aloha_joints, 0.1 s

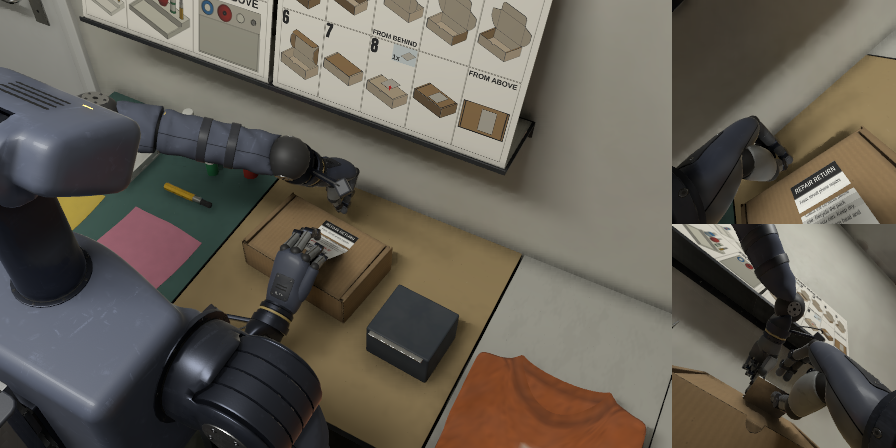R joints 2 14 -54 96 74 56 -72, 490 -15 120, 95 4 -32, 32 1 95, 23, tips 15 26 124, 23 64 125, 7 64 125, -10 40 65, -22 40 57. L joints 74 17 -97 79 42 -55 71, 621 -7 85, -1 -7 -100, -98 17 0, 0, tips 7 -45 123, 18 -46 124, 6 -43 74, -10 -41 66, -21 -39 59. Torso joints 749. Base. Camera -189 -482 1135, 56 34 -76, 50 -87 -2
[1.286, 0.297, -1.686, 1.386, 0.735, -0.964, 1.239, 0.00, 0.007, -0.045, 0.123, 0.018, -0.046, 0.124, 0.006, -0.043, 0.074, -0.010, -0.041, 0.066, -0.021, -0.039, 0.059, 0.027, 0.238, -0.948, 1.682, 1.295, 0.975, -1.258, 0.24, 0.015, 0.026, 0.124, 0.023, 0.064, 0.125, 0.007, 0.064, 0.125, -0.010, 0.040, 0.065, -0.022, 0.040, 0.057, 0.749, 0.000, 0.000, 0.000]

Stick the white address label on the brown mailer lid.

[1.286, 0.297, -1.686, 1.387, 0.734, -0.965, 1.240, 0.00, 0.015, -0.042, 0.125, 0.017, -0.050, 0.125, 0.006, -0.043, 0.073, -0.010, -0.041, 0.066, -0.021, -0.039, 0.059, -0.026, 0.289, -0.951, 1.782, 1.300, 0.982, -1.294, 0.37, 0.015, 0.019, 0.124, 0.023, 0.070, 0.125, 0.007, 0.070, 0.125, -0.010, 0.040, 0.065, -0.022, 0.040, 0.059, 0.749, 0.000, 0.000, 0.000]
